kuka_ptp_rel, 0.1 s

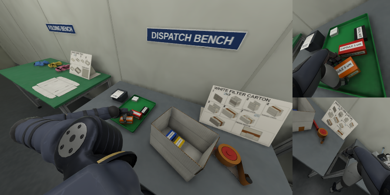R joints 95 104 -68 123 110 -77 -8, 360 -398 1127, 0 0 -100, 87 50 0, 96, tips 15 -12 123, 21 105 124, 4 107 125, -12 106 121, -28 104 102. L joints 114 130 -141 121 25 -48 70, 277 547 797, 8 -7 -99, -66 -75 0, 40, tips 16 -18 124, 21 -73 126, 4 -73 125, -13 -72 122, -27 -71 110. Torso joints 691. Base. Head 53 39. Camera 102 68 1413, 47 61 -63, 79 -61 0

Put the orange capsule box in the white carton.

R: PTP_REL {A1 0.00, A2 0.05, A3 -0.03, A4 -0.03, A5 0.03, A6 0.02, A7 -0.08}
L: PTP_REL {A1 -3.25, A2 -0.18, A3 5.11, A4 2.61, A5 3.45, A6 -1.48, A7 -1.27}
L: GRIP(24.5)
L: SET_index({index_x 0.8, index_y 2.7, index_z -1.3})
L: SET_middle({middle_x 0.0, middle_y 1.1, middle_z -1.1})
L: SET_little({little_x 0.0, little_y 2.4, little_z 0.0})
